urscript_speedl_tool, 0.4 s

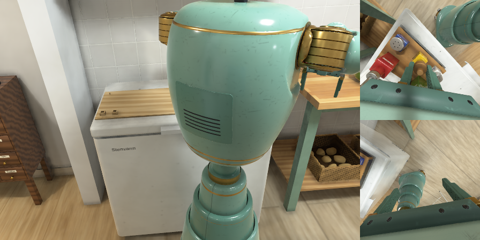R 518 474 953, 0 100 0, 81 0 -58, 110. L 305 569 1185, 0 100 0, -82 0 -57, 31. Base. Camera 673, -2 52 85, 100 4 0

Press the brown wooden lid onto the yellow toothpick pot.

speedl(in_tool([0.000, 0.000, 0.000, 0.00, 0.00, 0.00]), a=5) # right
rq_move(0) # right
speedl(in_tool([0.003, 0.000, 0.010, 0.00, 0.00, 0.00]), a=5) # left
rq_move(255) # left
set_base([0.000, 0.000, 0.000])
